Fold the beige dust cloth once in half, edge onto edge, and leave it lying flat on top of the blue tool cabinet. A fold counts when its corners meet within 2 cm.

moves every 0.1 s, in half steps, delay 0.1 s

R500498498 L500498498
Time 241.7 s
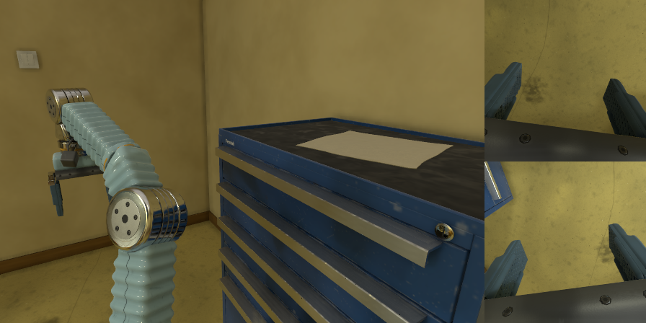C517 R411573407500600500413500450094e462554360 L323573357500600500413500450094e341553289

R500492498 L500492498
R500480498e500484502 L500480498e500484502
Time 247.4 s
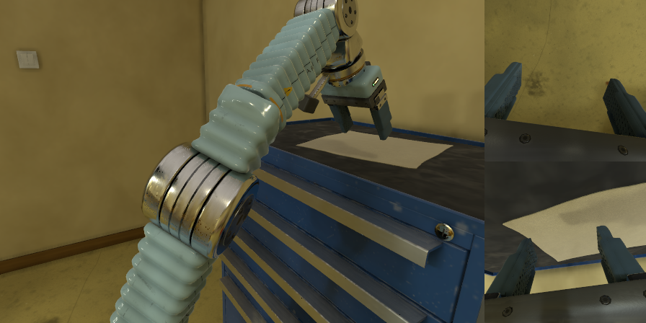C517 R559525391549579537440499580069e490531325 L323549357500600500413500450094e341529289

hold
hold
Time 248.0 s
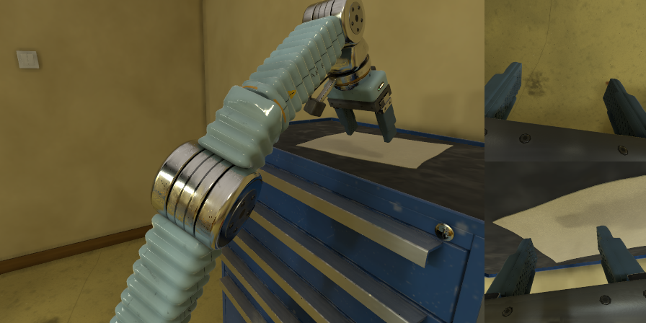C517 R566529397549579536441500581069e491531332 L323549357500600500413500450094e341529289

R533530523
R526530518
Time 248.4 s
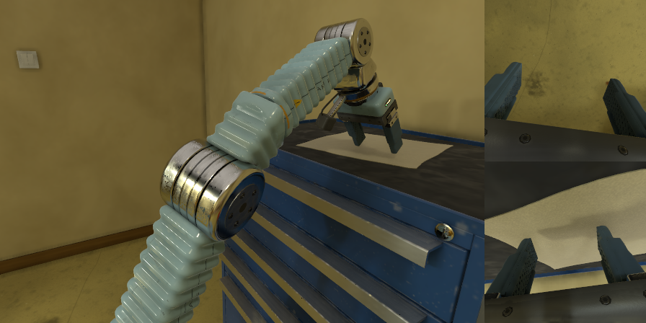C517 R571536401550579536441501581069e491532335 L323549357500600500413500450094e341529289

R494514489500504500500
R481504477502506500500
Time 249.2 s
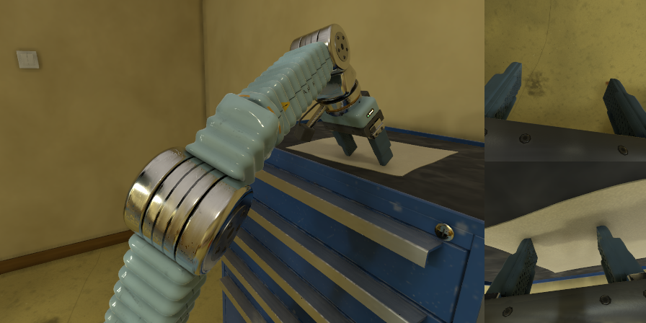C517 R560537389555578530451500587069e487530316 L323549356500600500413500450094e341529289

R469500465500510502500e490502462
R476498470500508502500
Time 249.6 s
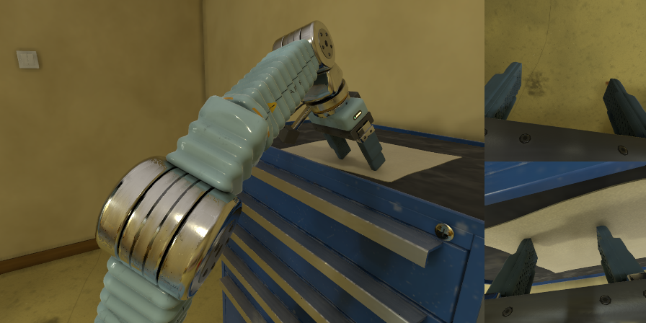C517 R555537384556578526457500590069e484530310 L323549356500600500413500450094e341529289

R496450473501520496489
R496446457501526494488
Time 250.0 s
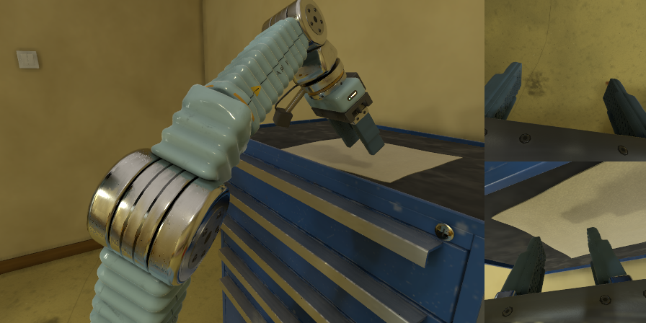C517 R554527376563576516473501596049e481529313 L323549357500600500413500450094e341529289

R493476414503534494500
R493488416501534492491
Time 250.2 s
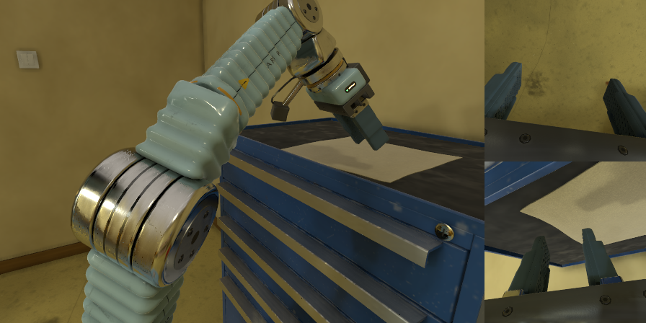C517 R554525368566575510485501599039e478528310 L323549356500600500413500450094e341529289

R494498430501536492500
R495504451501534494500
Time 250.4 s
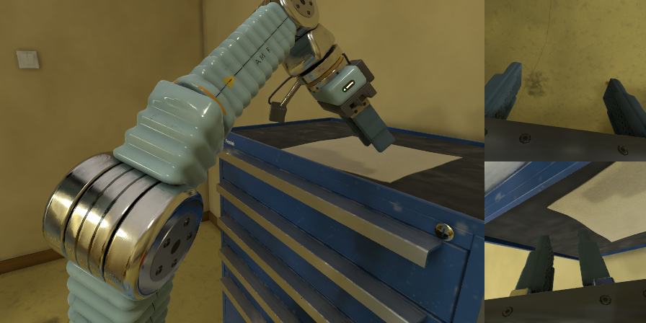C517 R553525360569573502497501600030e475528307 L323549356500600500413500450094e341529289

R498504473501522496500
hold
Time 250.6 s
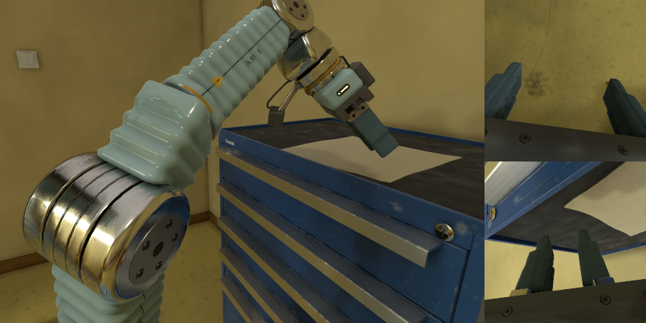C517 R553525357570572496506500600030e473528307 L323549356500600500413500450094e341529289

hold
hold
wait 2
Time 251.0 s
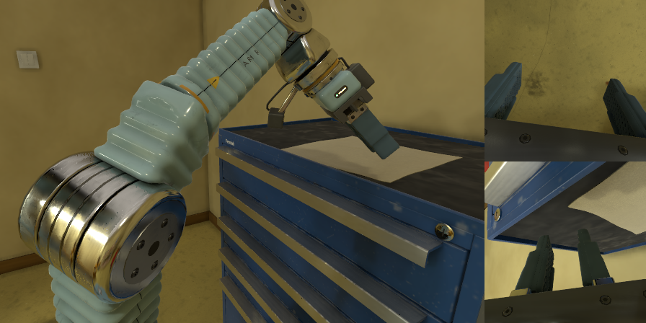C517 R553526357570571495507500600030e473528307 L323549356500600500413500450094e341529289

R502498498
hold
hold
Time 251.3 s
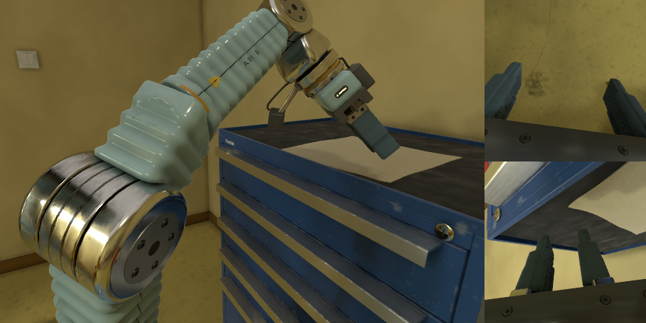C517 R553526357570571495507500600030e473528307 L323549356500600500413500450094e341529289

hold
R516510502502500502500
R531524507503500507500
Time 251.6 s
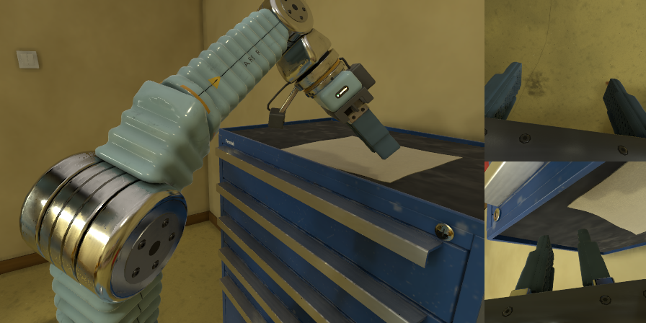C517 R553526357570572495506500600030e473528307 L323549356500600500413500450094e341529289

R537534508505500507500
R529534507505500507500
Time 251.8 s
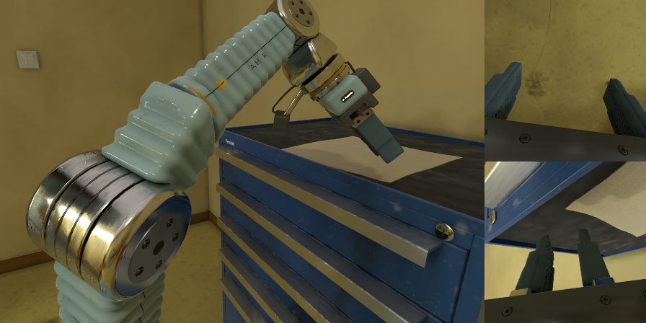C517 R557529358568573496507499600030e475528308 L323549356500600500413500450094e341529289

R520532503503500505500
R512528502503500505500
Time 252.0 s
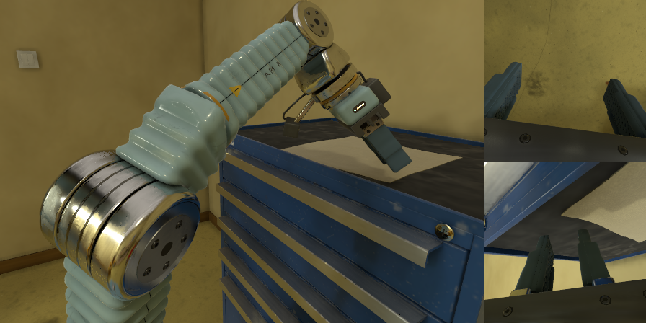C517 R560533359566575497507498600030e476528308 L323549356500600500413500450094e341529289

R506524501503500505500
R502520500
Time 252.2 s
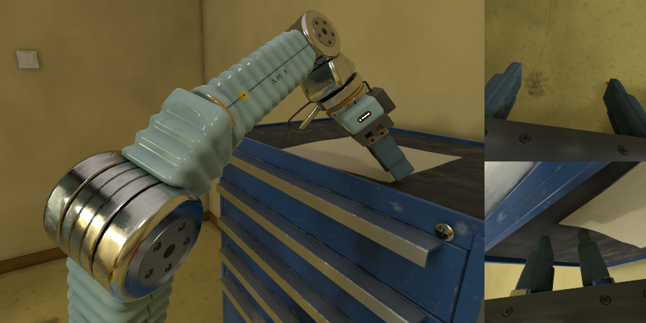C517 R561536359565576498507497600030e476529308 L323549356500600500413500450094e341529289

R502512502
R501502504500500500493
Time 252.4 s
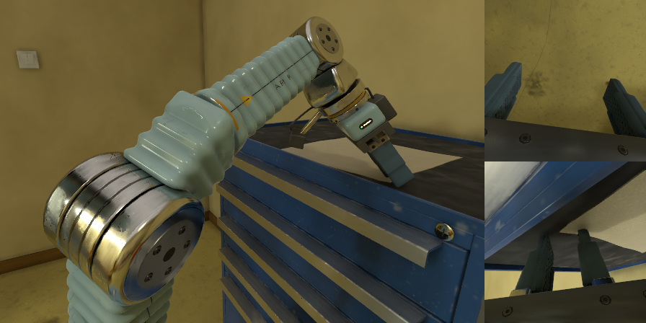C517 R561537360565576498507496600030e476529307 L323549356500600500413500450094e341529289

R503502509500500502500
R502502510500500502485
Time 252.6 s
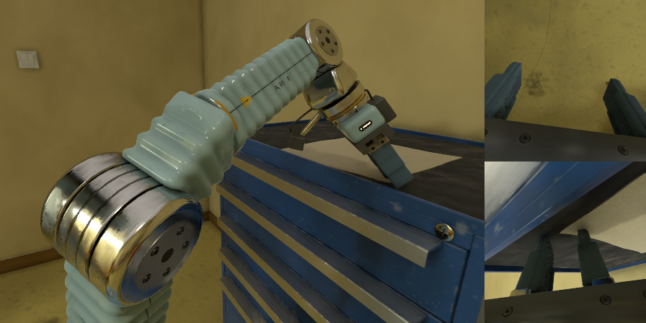C517 R561537360565576499507496600024e477529308 L323549356500600500413500450094e341529289

R501504508
R501504506500500502494
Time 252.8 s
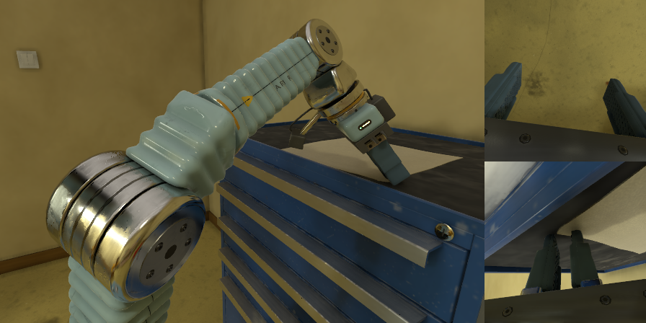C517 R561537361564577498507496600015e477528309 L323549356500600500413500450094e341529289

R501504508
R503504507500500502495
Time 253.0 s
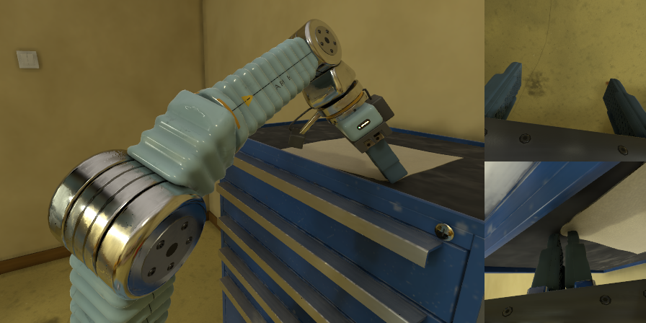C517 R561537362564577499507496600007e477528309 L323549356500600500413500450094e341529289

R501502504
R502500502
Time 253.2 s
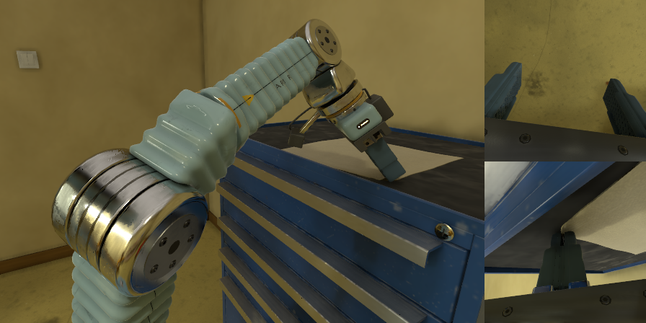C517 R561537363564577499507496600002e477528310 L323549356500600500413500450094e341529289

hold
hold
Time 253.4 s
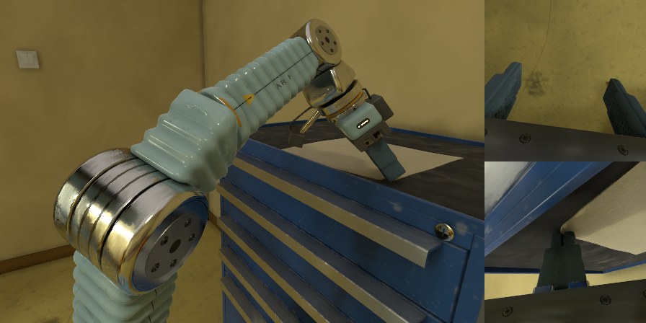C517 R561537363564577498507496600002e477528310 L323549356500600500413500450094e341529289

hold
R500488512490500500500
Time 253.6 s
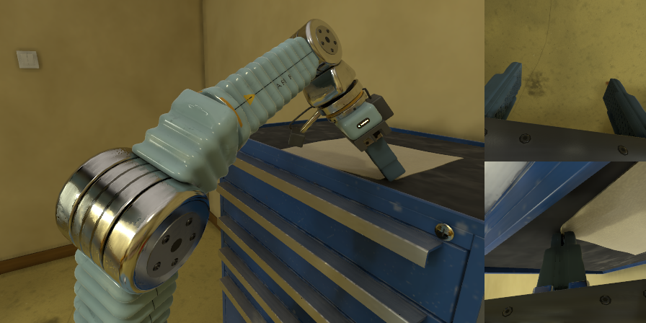C517 R561537363564577498507496600002e477528310 L323549356500600500413500450094e341529289

R500476528478500501500
R499466546469500501500
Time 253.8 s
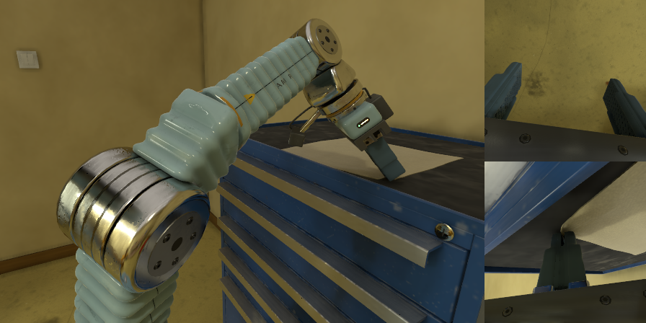C517 R561536365564577495507501600002e479528316 L323549356500600500413500450094e341529289

R500464555469500501500
R498470566471496502500
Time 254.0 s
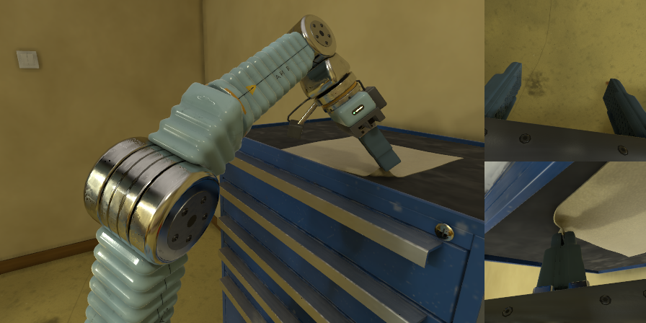C517 R561533370563576487507511599002e481527326 L323549356500600500413500450094e341529289

R497480572476492500500
R496486578480486499500
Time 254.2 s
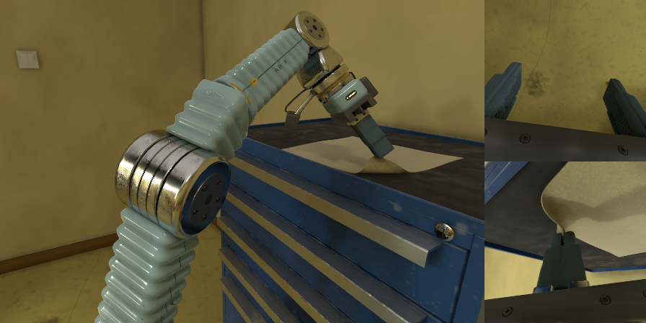C517 R561530377563575481505521598002e483528336 L323549357500600500413500450094e341529289

R494492580484484500500
R494494580486482500500
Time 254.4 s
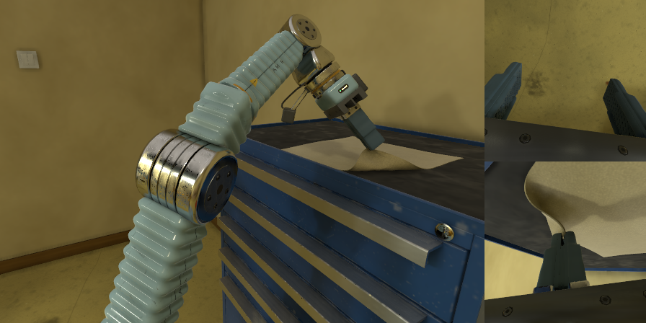C517 R560529385564574479500527596002e485530345 L323549357500600500413500450094e341529289

R490494579486480500500
R488494581486478498500
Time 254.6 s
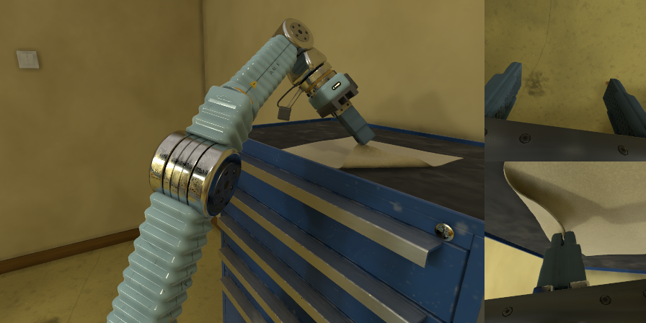C517 R560529393565573480494532595002e486532353 L323549357500600500413500450094e341529289

R486496577488478496500
R483496572492476497500
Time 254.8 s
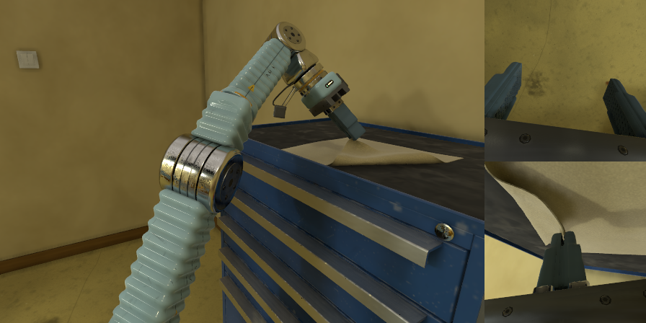C517 R558529401567572481487537592001e486535359 L323549357500600500413500450094e341529289

R478494565494476499500
R472492552494478499500
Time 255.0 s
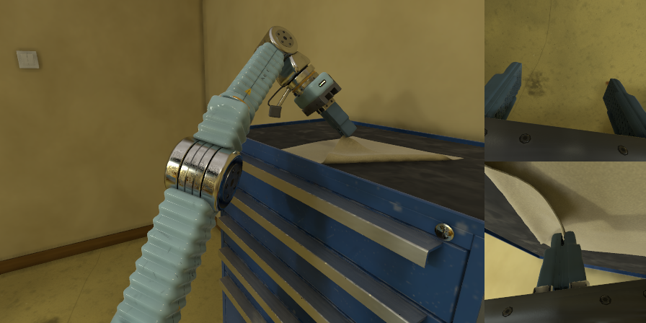C517 R556529409569571485480539590001e485537364 L324549357500600500413500450094e341529289

R467494544494478497500
R465492531494478497500
